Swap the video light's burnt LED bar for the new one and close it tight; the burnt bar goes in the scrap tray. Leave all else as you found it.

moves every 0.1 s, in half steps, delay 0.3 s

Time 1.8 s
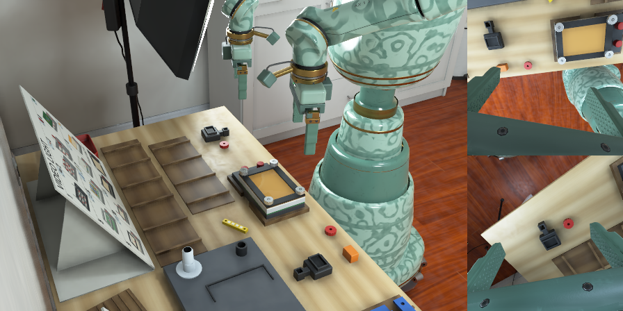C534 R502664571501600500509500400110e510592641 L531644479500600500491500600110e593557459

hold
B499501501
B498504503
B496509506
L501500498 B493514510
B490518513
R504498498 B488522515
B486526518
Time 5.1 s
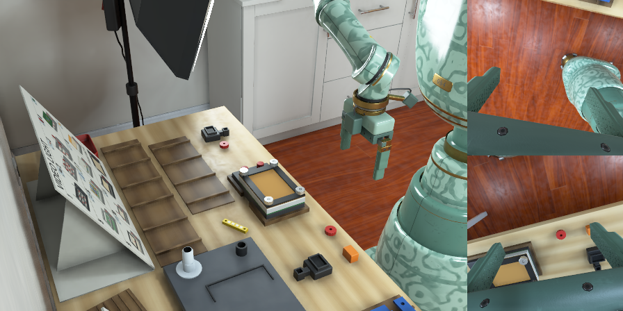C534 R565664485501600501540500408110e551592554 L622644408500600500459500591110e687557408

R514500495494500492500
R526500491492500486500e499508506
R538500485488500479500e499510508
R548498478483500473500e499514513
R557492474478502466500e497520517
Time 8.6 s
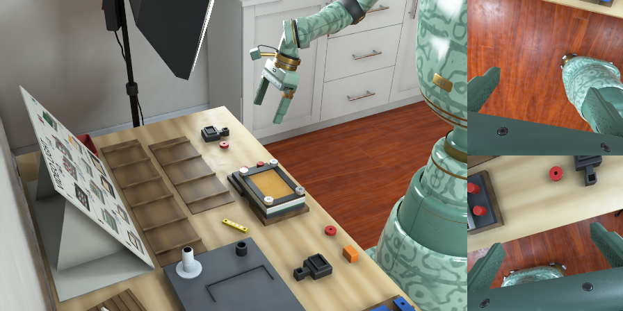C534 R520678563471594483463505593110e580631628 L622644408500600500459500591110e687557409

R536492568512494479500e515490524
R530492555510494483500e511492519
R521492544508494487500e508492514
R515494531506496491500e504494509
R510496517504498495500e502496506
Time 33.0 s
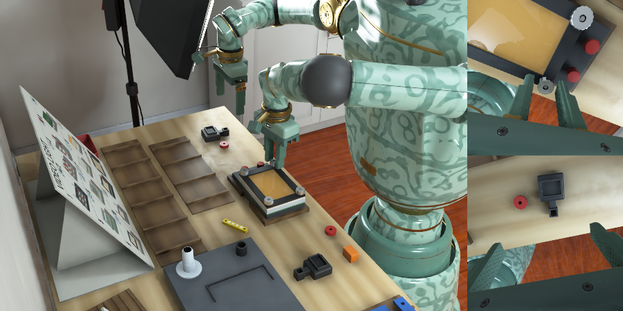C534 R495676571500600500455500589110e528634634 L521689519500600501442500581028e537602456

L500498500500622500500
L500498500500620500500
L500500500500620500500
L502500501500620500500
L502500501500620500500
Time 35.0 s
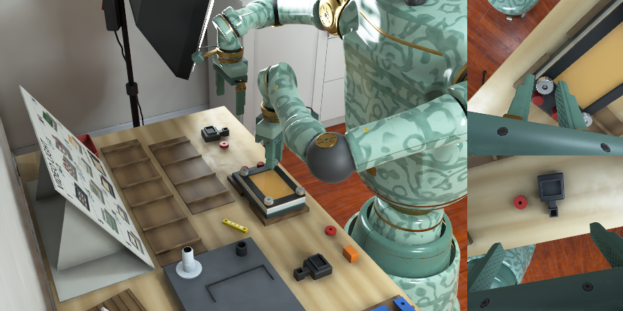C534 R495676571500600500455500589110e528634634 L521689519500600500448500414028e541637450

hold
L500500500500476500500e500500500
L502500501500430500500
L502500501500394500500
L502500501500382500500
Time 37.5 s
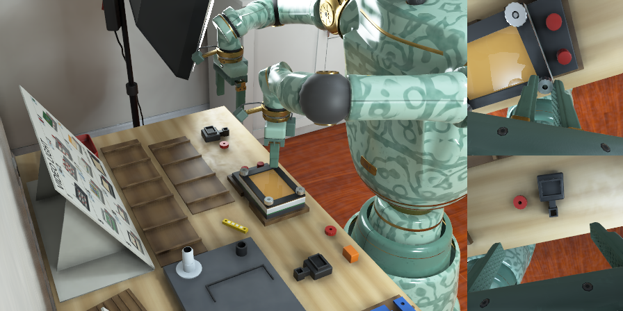C534 R495676571500600500455500589110e528634634 L521689519500600500511500599018e536607454

hold
hold
L500500500500500500500
hold
hold
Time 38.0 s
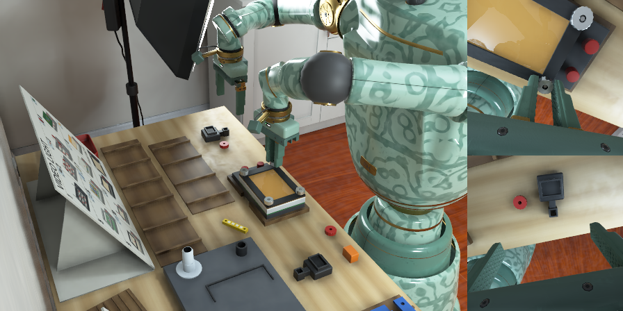C534 R495676571500600500455500590110e528634634 L521689520500600501437500578018e537600457

hold
L501500498500502500514
L501500498500500500510
L502498501500502500500
L502498501498536499500
L502500499498580499500
L501502498500606500500
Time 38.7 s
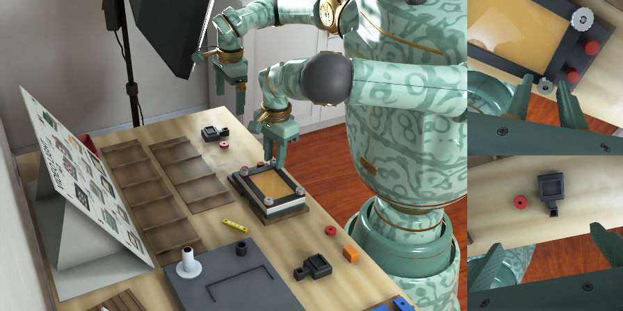C534 R495676571500600500455500589110e528634634 L520689519500600501437500578028e537601457

L500502500500614500500
L502500501500614500500
L502498501500614500500
L500498500500612500500
L500500500500612500500
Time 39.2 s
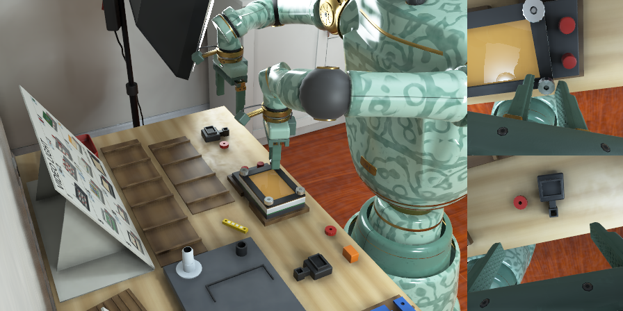C534 R495676571500600500455500589110e528634634 L521689519500600500502500600028e536607454

L499500502500614500500
L501500502500614500500
L500500500500614500500
L500500500498614499500
L500498500498614499500
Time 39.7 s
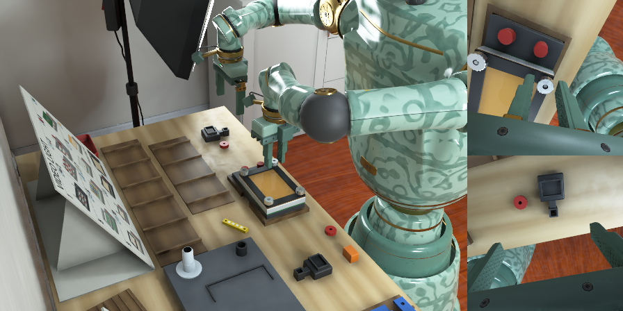C534 R495676571500600500455500590110e528634634 L521689519500600500582500557028e537616451

L502498501500614500500e507536496
L502500499500612500500
L502500501500612500500
L499500502500614500500
L500500500500614500500
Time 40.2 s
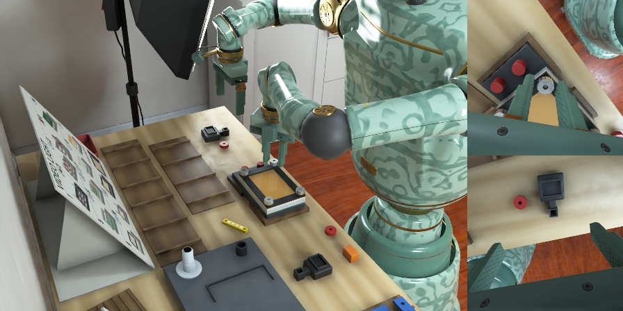C534 R495676571500600500455500590110e528634634 L521689519501600500584500446028e538625450

L500498500500614500500
L502498501500614500500
L500498500500612500500e510534503
L500500500500612500500
L500500500500614500500
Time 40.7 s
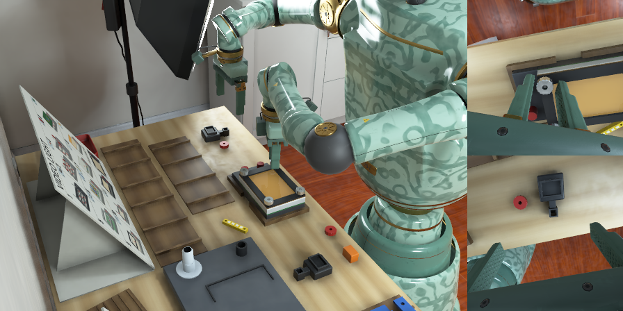C534 R495676571500600500455500590110e528634634 L521689519501600500495500400028e540632450

L502500501500614500500
L502500501500614500500
L500500500500612500500
L500498500500580500500
L500498500499534502500
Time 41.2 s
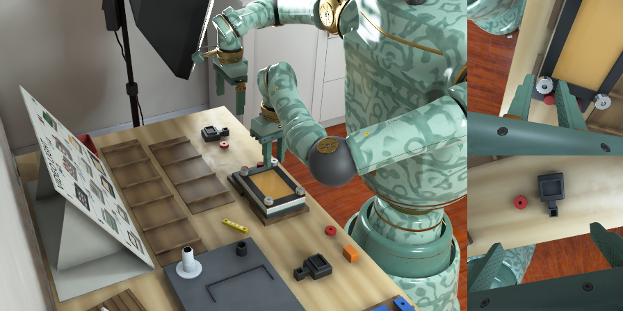C534 R495676571500600500455500589110e528634634 L521689519501600500410500455028e542640451

hold
L502500501500500500500
hold
L500500500500500500482
hold
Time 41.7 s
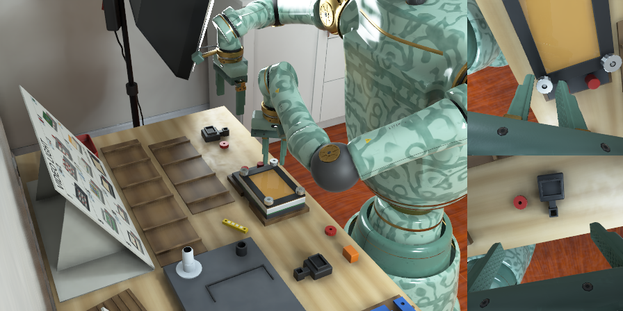C534 R495676571500600500455500590110e528634634 L521689519500600500401500511028e544643452

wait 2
L500500500500498500500
L500500500500464500500e501498498
L500500500500416500500
L502500501502388501500
L502500499502380501500
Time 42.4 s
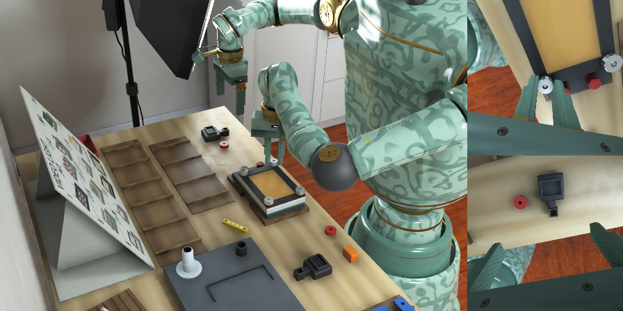C534 R495676571500600500455500589110e528634634 L521689519500600500401500511018e544643452

L502500499500378500500e489474495
L502500499500378500500
L502500501500380500500
L502500501500380500500
L502500501500380500500
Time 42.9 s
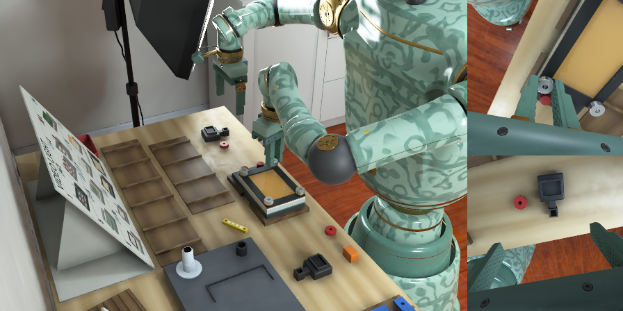C534 R495676571500600500455500590110e528634634 L521689519500600500434500425018e541637450

L502500501500380500500e494474498
L502500501500378500500
L502500501500378500500
L502500501500380500500
L502500501500380500500
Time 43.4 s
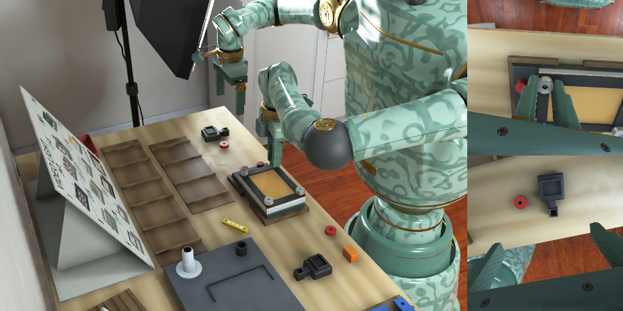C534 R495676571500600500455500589110e528634634 L521689519500600500539500408018e539629450

L502500501500378500500
L502500499500378500500e497474503
L502502499500380500500
L502502499499380502500
L502502499499380502500
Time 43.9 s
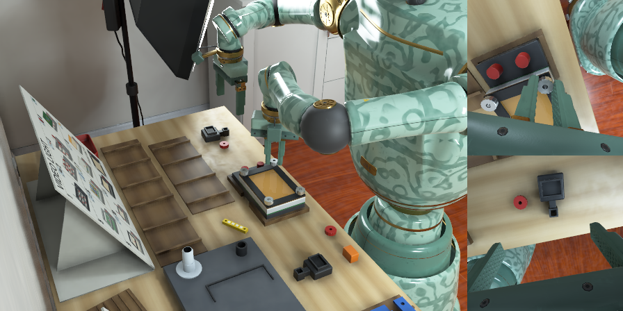C534 R495676571500600500455500590110e528634634 L521689519500600500600500496018e537619451

L501502498500378500500
L501502498500378500500
L501502498499380502500
L502502499500380500500
L501502498500380500500
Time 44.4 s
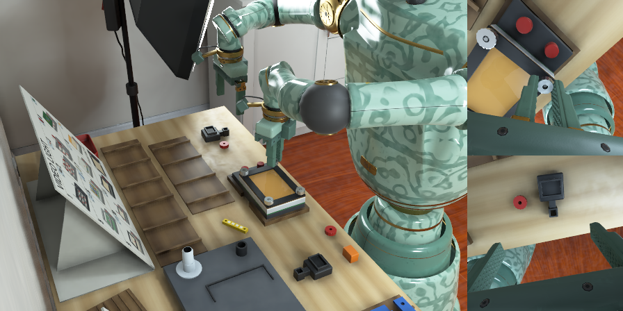C534 R495676571500600500455500590110e528634634 L521688519500600500547500588018e537611453

L501498498500414500500
L501494498500464500500
L501492498
hold
L502498499498500501500
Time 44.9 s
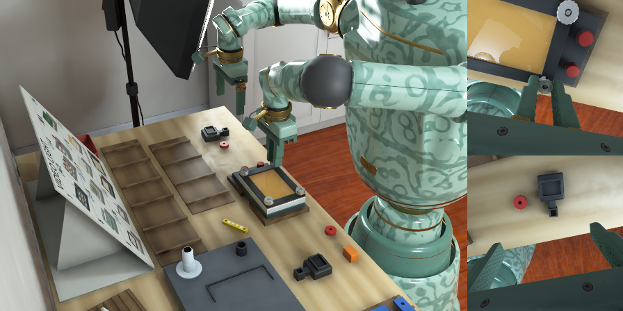C534 R495676571500600500455500590110e528634634 L521688519500600500453500588018e537601457

hold
hold
L502472492501514498500
L505450481501530498500
L513456452500550500500
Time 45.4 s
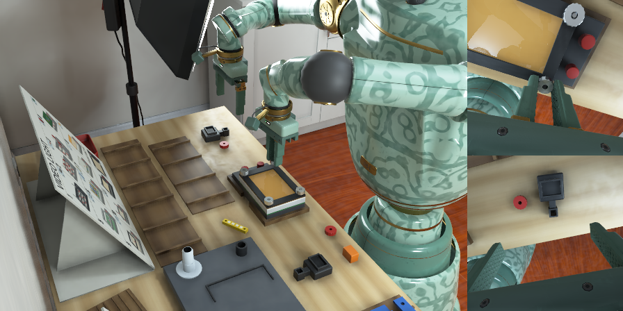C534 R495676571500600500455500589110e528634634 L521688519500600500445500584018e537600457

L521478425500566500500
L525492403498570499500
L528498394498568499500e527518389
L529500390499568498500
L529500390499568498500
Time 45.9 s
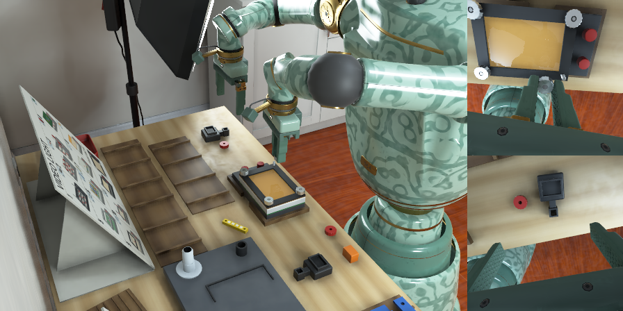C534 R495676571500600500455500589110e528634634 L523680510500600501476499597018e539597445

L529498390498568499500
L528502392498570499500
L525520403498574499500
L521544419498578499500
L513566452498568499500
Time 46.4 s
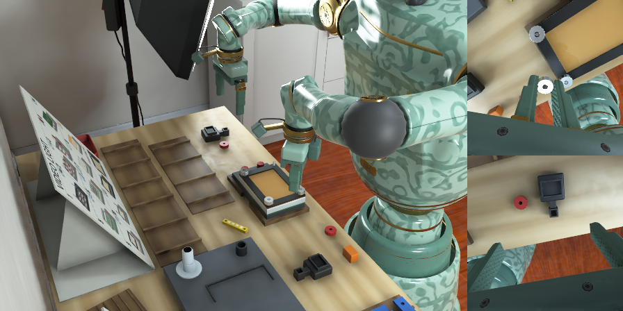C534 R495676571500600500455500590110e528634634 L530680481500600501537500593018e550601415

L507576481498552499500
L501564496500536500500
L501546498499524502500
L502532501499514502500
L502524501
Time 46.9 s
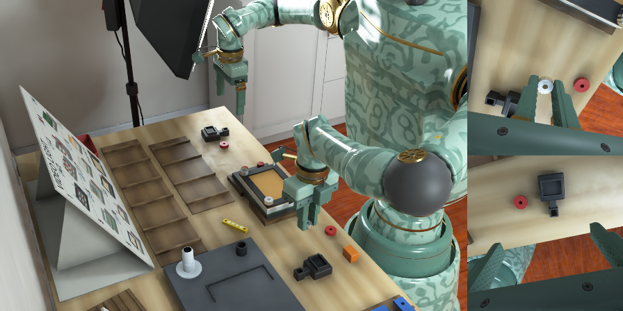C534 R495676570500600500455500590110e528634634 L535692464500600500584500554018e561615401

L500514500
L500506500500498500516
hold
hold
hold
